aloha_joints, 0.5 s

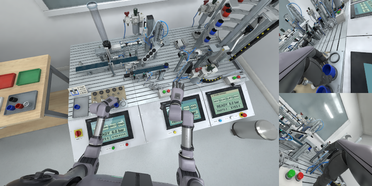R joints -9 6 115 164 35 -167, 523 -217 211, 56 -21 -80, 82 -2 57, 96, tips 15 -12 123, 26 105 124, 5 106 125, -16 106 122, -40 102 103. L joints -10 5 101 26 -59 -35, 411 239 42, 2 -2 -100, -86 51 -3, 33, tips 15 -23 125, 23 -71 125, 5 -70 125, -12 -43 56, -28 -40 51. Torso joints 599. Base. Camera 216 6 886, 36 4 -93, 11 -99 0
[-0.166, 0.084, 1.767, 0.453, -1.029, -0.613, 0.35, 0.015, -0.023, 0.125, 0.023, -0.071, 0.125, 0.005, -0.070, 0.125, -0.012, -0.043, 0.056, -0.028, -0.040, 0.051, -0.153, 0.098, 1.999, 2.856, 0.615, -2.923, 1.00, 0.015, -0.012, 0.123, 0.026, 0.105, 0.124, 0.005, 0.106, 0.125, -0.016, 0.106, 0.122, -0.040, 0.102, 0.103, 0.599, 0.000, 0.000, 0.000]

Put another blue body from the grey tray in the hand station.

[-0.167, 0.079, 1.748, 0.453, -1.011, -0.625, 0.19, 0.015, -0.030, 0.124, 0.023, -0.067, 0.125, 0.005, -0.067, 0.125, -0.012, -0.043, 0.056, -0.028, -0.041, 0.051, -0.153, 0.099, 1.999, 2.857, 0.616, -2.923, 1.00, 0.015, -0.012, 0.123, 0.026, 0.105, 0.124, 0.005, 0.106, 0.125, -0.016, 0.106, 0.122, -0.040, 0.102, 0.103, 0.599, 0.000, 0.000, 0.000]
